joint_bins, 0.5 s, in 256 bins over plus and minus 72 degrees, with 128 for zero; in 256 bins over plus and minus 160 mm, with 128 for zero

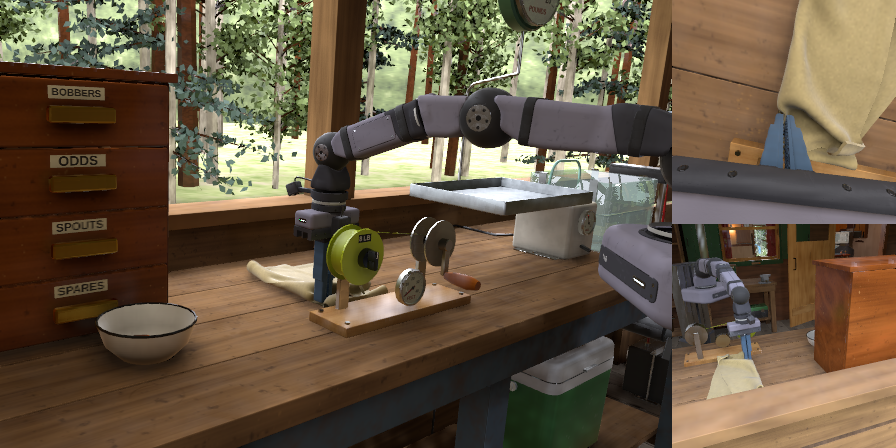R joints 32 77 35 0 68 7, 563 -315 22, 1 0 -100, -64 -77 -1, 4. Torso joints 889. Camera 484 834 398, 5 -98 -20, -100 -7 6

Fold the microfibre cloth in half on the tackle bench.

127 129 122 132 119 162 8 128
